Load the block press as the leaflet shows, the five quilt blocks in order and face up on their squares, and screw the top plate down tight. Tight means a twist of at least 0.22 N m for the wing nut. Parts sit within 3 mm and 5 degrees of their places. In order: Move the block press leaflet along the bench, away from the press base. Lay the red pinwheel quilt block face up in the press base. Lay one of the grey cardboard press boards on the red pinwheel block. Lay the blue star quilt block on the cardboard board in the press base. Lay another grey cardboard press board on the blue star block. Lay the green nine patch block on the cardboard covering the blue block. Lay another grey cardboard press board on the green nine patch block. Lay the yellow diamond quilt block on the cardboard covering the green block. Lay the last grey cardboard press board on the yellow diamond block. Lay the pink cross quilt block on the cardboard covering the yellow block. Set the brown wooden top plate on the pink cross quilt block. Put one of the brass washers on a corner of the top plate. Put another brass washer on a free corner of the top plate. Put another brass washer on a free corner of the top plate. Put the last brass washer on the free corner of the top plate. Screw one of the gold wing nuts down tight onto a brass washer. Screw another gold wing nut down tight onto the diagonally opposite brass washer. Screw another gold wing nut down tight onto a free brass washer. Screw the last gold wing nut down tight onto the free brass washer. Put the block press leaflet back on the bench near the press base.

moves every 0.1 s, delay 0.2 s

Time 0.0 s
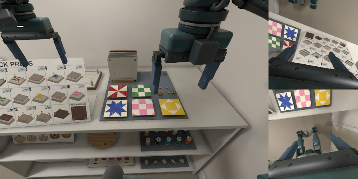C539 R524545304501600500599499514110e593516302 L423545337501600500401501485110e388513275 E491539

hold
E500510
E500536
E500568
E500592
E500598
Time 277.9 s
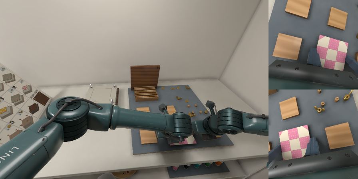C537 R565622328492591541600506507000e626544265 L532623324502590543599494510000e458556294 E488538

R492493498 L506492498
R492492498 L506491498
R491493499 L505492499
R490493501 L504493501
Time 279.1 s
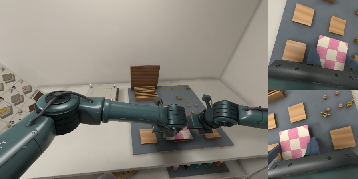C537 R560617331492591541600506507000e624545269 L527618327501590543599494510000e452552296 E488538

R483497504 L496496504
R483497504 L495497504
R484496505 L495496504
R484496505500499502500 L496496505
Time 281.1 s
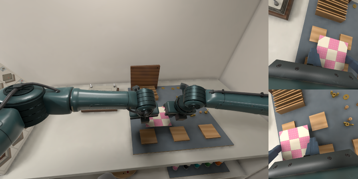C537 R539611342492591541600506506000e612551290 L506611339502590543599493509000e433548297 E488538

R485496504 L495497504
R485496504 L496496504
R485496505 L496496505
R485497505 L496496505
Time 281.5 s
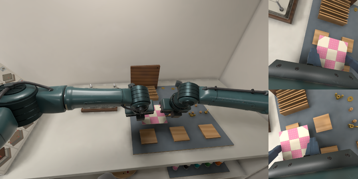C537 R535609345492591541600506506000e609551294 L502610341502590543599493509000e429547297 E488538

R485497504 L496496505
R485497504 L496496504
R485496504 L496496504
R485496504 L496496505
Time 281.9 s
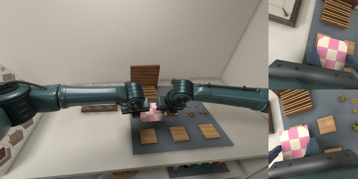C537 R531608347492591541600506506000e605552297 L498609343502590543599493509000e426546296 E488538

R484496504500500502500 L495497505
R484496504 L495497505
R485496504 L495496505500502498500
R486497504 L496496505
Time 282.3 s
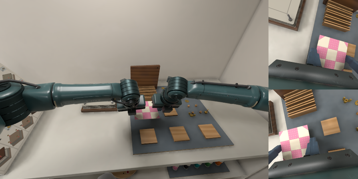C537 R527607349492591541600507506000e602552301 L494608346502590543599493509000e423546296 E488538

R486497504 L496497504
R485496504 L496497504
R485496504 L496496505
R485496505 L496496505
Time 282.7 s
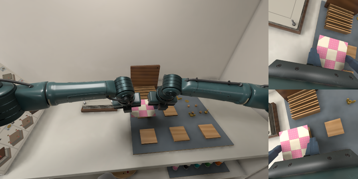C537 R523606351492591541600507505000e598553304 L490607348503590543599493508000e419545295 E488538

R485497505 L496496505
R484496504 L495496505
R485496504 L495496505
R485496504 L496496504
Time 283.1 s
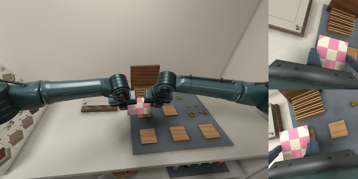C537 R519605354492591541600507505000e594553306 L485606350503591542599493508000e417544294 E488538

R486497504 L497496504
R486497504 L498497504
R488497503 L499497503
R489497501 L502498502
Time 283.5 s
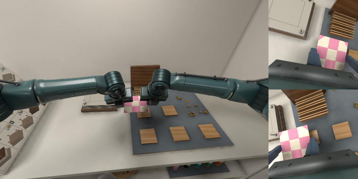C537 R515604356492591541600507505000e590553309 L481604352503590542599493508000e414544293 E488538

R491498500 L504498501
hold
hold
hold
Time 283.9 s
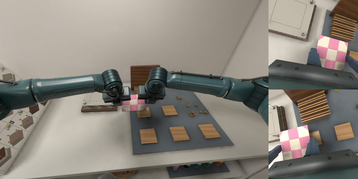C537 R513603357492591541600506505000e588553310 L479604354503590542599493509000e413543293 E488538

R493499499
R491499499 L505500500
R489499500 L504500501
R488499502 L502499502
R486499503 L500499503
R484499503 L499499505
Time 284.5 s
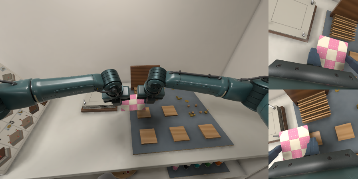C537 R512603358492591541600506505000e587553311 L479604354502591542599493509000e413543293 E488538

R483499504 L498499505
R483498505 L497499505500502498500
R483498505 L497499506
R484499504 L497499506
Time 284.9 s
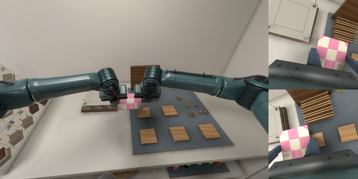C537 R508603360492591541600506505000e583553312 L475604356502591542599493509000e411543292 E488538

R484499504 L497499505
R484499504 L497499505
R484499505 L497500505
R484499505 L497499505
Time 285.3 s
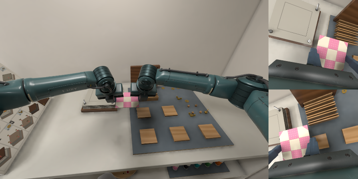C537 R504603362492591541600506505000e579553314 L471603359503591542599493508000e409544291 E488538

R484498504 L497499505
R484498504 L497499505
R484499505 L497499506
R484499505 L496499506
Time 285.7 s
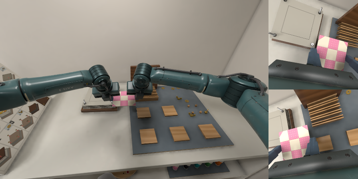C537 R500603365492591541600507505000e575554316 L467603362503591542599493508000e407544291 E488538

R484499504 L496500505
R485499504 L497500505
R485498504500500501500 L497499505
R484498504 L497499505
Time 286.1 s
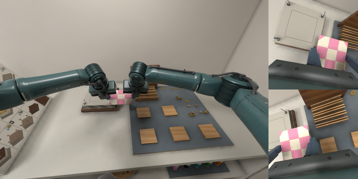C537 R496603368492591541600507505000e570554317 L463604364503591542599493508000e406544290 E488538

R484499504 L496499506
R484499504 L497500506
R484499504 L497500505
R484498504 L497500505
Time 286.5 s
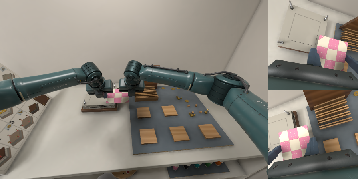C537 R492603370493591541600506504000e565554318 L458603367503591542599493508000e405544289 E488538

R485498504 L497499506500502498500
R484499504 L498500506
R484499504 L497500505
R483499505 L497500505
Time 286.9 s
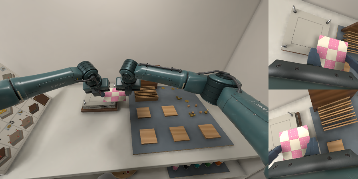C537 R488603373493591541600506504000e560554319 L454603369503591542599493507000e404545289 E488538

R483499505 L497499506
R484499504 L497499506
R484499504 L498499506
R484499504 L498500505
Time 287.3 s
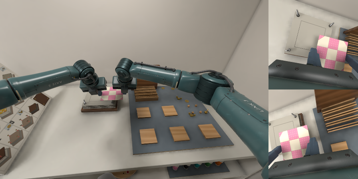C537 R484603375493591541600506504000e555553319 L450603372503591542599493507000e403545289 E488538

R484499504 L498500505
R483498504 L498500505
R483498504 L498499506
R483499504 L498499506
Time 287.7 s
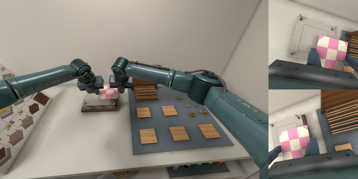C537 R480603378493591541600506504000e549553319 L446603374503591542599493507000e403545289 E488538

R483499504501499502500 L499499506
R483499503 L499500506
R483498503 L499500506
R483498504 L499499505
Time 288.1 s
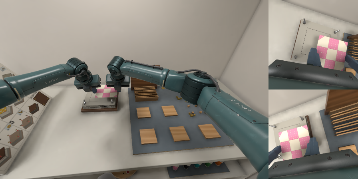C537 R475603380493591541600506504000e544553319 L442603377503591542599493508000e403546289 E488538

R483498504 L499499505
R482498504 L499500506501502498500
R482498504500499502500 L499500507
R482499504 L499499507
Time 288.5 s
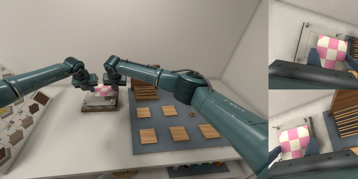C537 R471603383493591541600506503000e538552318 L438603379503591542599493507000e404546289 E488538

R483499503 L499499506
R483499503 L500500505
R483499503 L500501505
R484501502 L502502505500502499500
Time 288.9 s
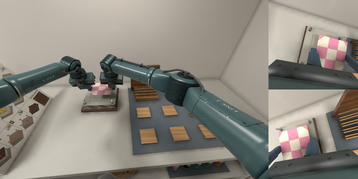C537 R467603386493591541600506503000e530552317 L434603382504591542599493507000e404547289 E488538

R486503501 L504504504
R488506499 L506507503
R489509498 L508509501
R491510498 L509510501
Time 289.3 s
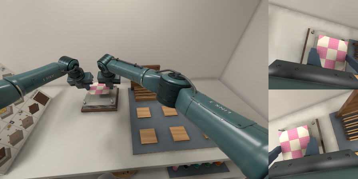C537 R464604388493591541600506503000e523551314 L431604384503591542600494507000e406547290 E488538

R491510497 L510510500
R491508497 L510509500
R491506497 L510507500
R491504497 L511505500
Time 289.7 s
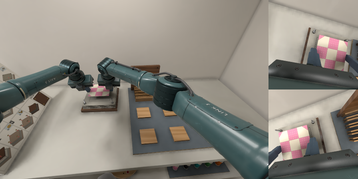C537 R463608388494591541600506503000e522553313 L430608385503591542600494507000e407549290 E488538

R491502497 L511503500
hold
hold
hold
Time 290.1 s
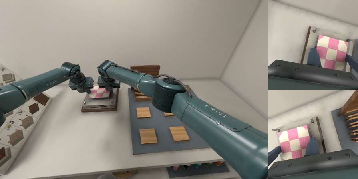C537 R463610388494591541600506503000e521554313 L430611384503591542600494507000e407551290 E488538

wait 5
R491499497
hold
hold
hold
R491500497 L511500500
R491501496500499503500 L511501500
R491501496 L511502499
R491501496 L511503499
R490501496500499502500
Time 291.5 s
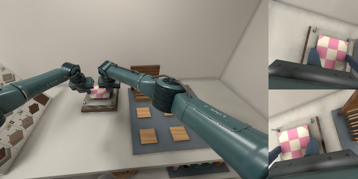C537 R463611388494591541600506503000e521554313 L430611384503591542600494507000e407551290 E488538

R490501496 L510502500
R491501496 L510503501500503497500
R491501497
R491501498 L511502500
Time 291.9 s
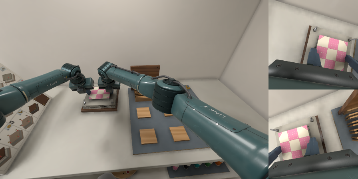C537 R463612387494591542600506502000e521555313 L430612384503591542600494507000e407551290 E488538

R491501497 L511502499
hold
R491500497 L511501500
hold
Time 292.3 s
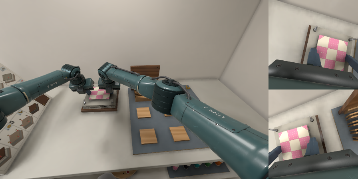C537 R463613387494591541600506502000e521555312 L430613384504591542600493506000e407552290 E488538

hold
hold
R493499497 L508499500
R496498497 L505499500
R499498498 L503499499
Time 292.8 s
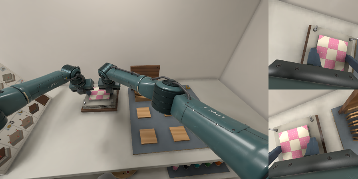C537 R463613387494591541600506502000e521555312 L430614384504591542600493506000e407552290 E488538

R501499499 L501499499
R502500500 L499500500
R503500500 L497500500
hold
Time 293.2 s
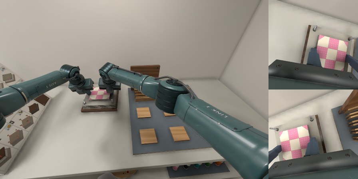C537 R464612387492591541600507503000e524556314 L430613384506591542600492504000e407552289 E488538

hold
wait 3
R501498500 L500498499
R501495500500500500526 L499495498
R502489498500501500500 L497490497501499501500
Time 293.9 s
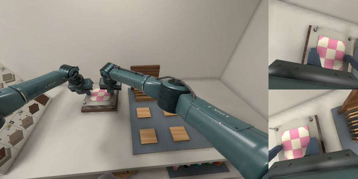C537 R464612387491591541600508503000e525556314 L429613384506591542600491504000e406552289 E488538

R504483496500503501500 L495487495
R508475494500507502500 L492483492502499500500
R512470493499510502500 L488480489504498500500
R515465490499513503500 L483479487505497500500
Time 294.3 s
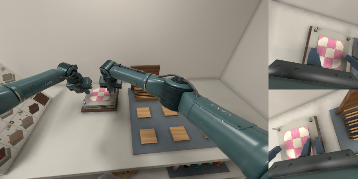C537 R465608386492591542600508501021e528555315 L428610383505590543600492505000e403550288 E488538

R516464489499515504500 L481480485505497500500
R518466490498516505500e520485506 L482482486505498501500
R520471490496517505500 L484486487506498501500
R520478493496517505500 L485490488506499500500
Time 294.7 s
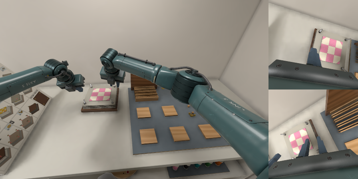C537 R472594382495590542598513483026e537550318 L422601377503587549599492508000e391546281 E488538

R519484495496516505500 L487493489505499500500
R521488497495516505500 L488496489505499500500
R523488497495516506500 L488497489505500501500
R523489497495516506500 L487497489505500501500
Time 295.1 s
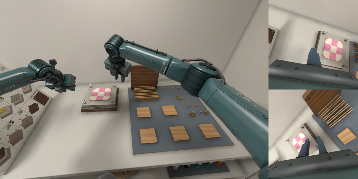C537 R480583378498592538589519459026e545546320 L415595372501582557599492510000e383544273 E488538

R524490498495517506500 L488496491505500500500
R524492499494516505500 L491497493504500500500
R523495500495515504500 L495498495502499500500
R523497501495516504500 L497500498
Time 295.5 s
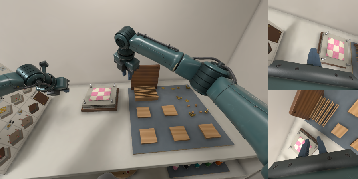C537 R490578377498595532574523437026e552545320 L410594368500578563599492509000e376545265 E488538

R524499502495517504500e513498499 L499500500500500500500
R525500502495517503500
R526500502495517503500
R526501501494517503500 L500502499
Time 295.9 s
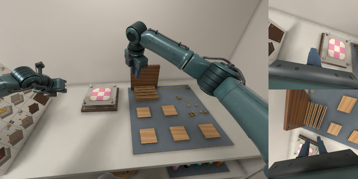C537 R500578377499597525555521420026e557546320 L408594366500577564599492510000e375545263 E488538

R525501501494517503500
R521501501496515503500
R518500502497513503500
R513499502497509502500
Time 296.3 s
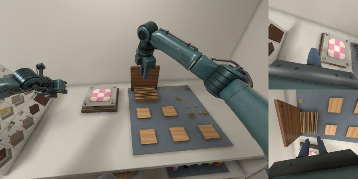C537 R511578377499599517532516407026e563547319 L408595366500577564599492510000e375545263 E488538

R508500502498506501500
R503500501
R501500500
hold
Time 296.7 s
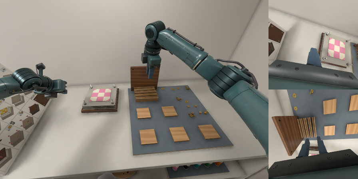C537 R517578378498599513518513402026e565548319 L408595366500577564599492510000e375545263 E488538

hold
R500500500
R502500500 L501500501 B500500501
R503500500 L503500502 B500500503
R505500499500501500500 L505500503500501500500 B500501504
R507500499 L507500504500502500500 B500501506
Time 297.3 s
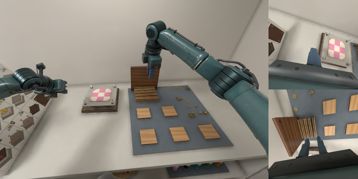C537 R518578378499599513517513402026e566548319 L409595366500577564599492510000e375545264 E488538

R509500499500502500500 L509500505 B500501507
R511500498500502500500 L511500505500502500500 B500500509
R514500498500502500500 L512500506500502500500 B500500511
R515500498500503500500 L514500507500503500500 B501501513
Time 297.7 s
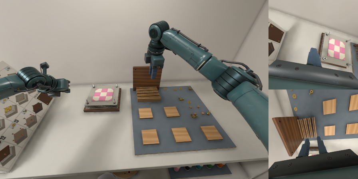C537 R521578377499599513515513402026e568548318 L412595368501577564599492508000e377546266 E488538

R516500497500503500500 L516500508500503500500 B501501514
R518500497499503500500 L517500509501503500500 B500501515
R520500496499503500500 L520500509501503500500 B500501516
R522500496500504500500 L522499509500504500500 B500502518
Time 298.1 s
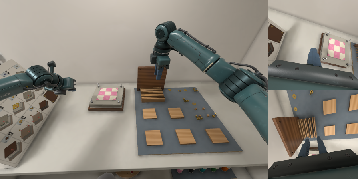C537 R528578376499599513511513402026e574549316 L418595371504577564600492504000e380546270 E488538

R522500496500504500500 L522500510500504500500 B501502519
R523500494500504500500 L523500510500504500500 B501502520
R525500494500504500500 L525500510500504500500 B501501521
R526500493500504500500 L526500510500504500500 B500501522
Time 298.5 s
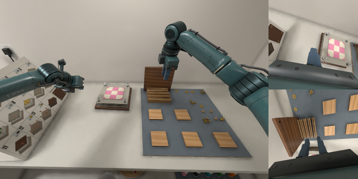C537 R537578374500599513506513401026e581550313 L428595376508576564600492498000e385547275 E488538

R527500492500505500500 L527500510500505500500 B500501522
R527500492500505500500e521498488 L528500509500505500500e517497514 B500502523
R527500492500505500500 L529500509500505500500 B501502524
R527501491500505500500 L529499509500505500500 B501502524
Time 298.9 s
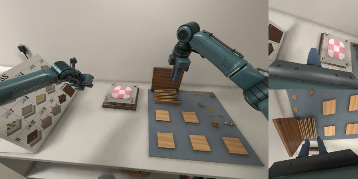C537 R548578371501599514499514401026e590552309 L439595380512576563599492491000e392547282 E488538

R528501490499505500500 L530500509500505500500 B501502524
R528500489499505500500 L531500508500505500500 B500502525
R528499488500505500500 L531500507501505500500 B500502525
R527499488500505500500 L531500507501505500500 B500502525
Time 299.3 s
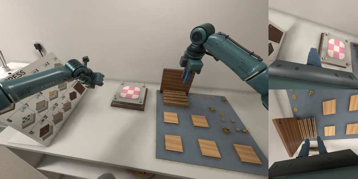C537 R560579367502599513491513401026e599552303 L452595384517577562598492484000e400547287 E488538

R527500488500505500500 L531500506500505500500 B501502524
R526501488500505500500 L530500506500505500500 B501502524
R526500488500505500500 L529500505500504500500 B501501524
R525500487499504500500 L529500504500504500500 B500501523
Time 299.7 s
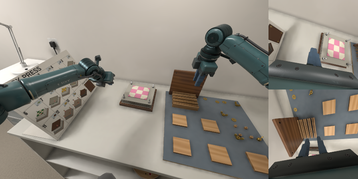C537 R572579361503599513484513402026e607551296 L465596386521576561597492476000e410548292 E488538

R524500487499504500500 L528499503500505500500 B500502522
R523500487500504499500 L527499503500505500500 B500502521
R521500488500504499500 L526500503500504500500 B501502521
R520500488500504500500 L526501502500504500500 B501501520
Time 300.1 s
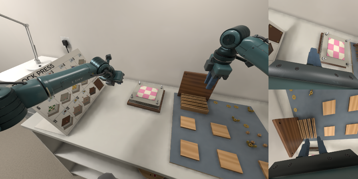C537 R582579356504599512478513403026e613550288 L477595388525576559595492470000e419549295 E488538

R519500488500504500500 L524500501500503500500 B501501519
R518500488500504500500 L521500501500503500500 B500501517
R516500489500503500500 L520500501500503500500 B500501516
R515500490500503500500 L519500501500503500500 B500501515
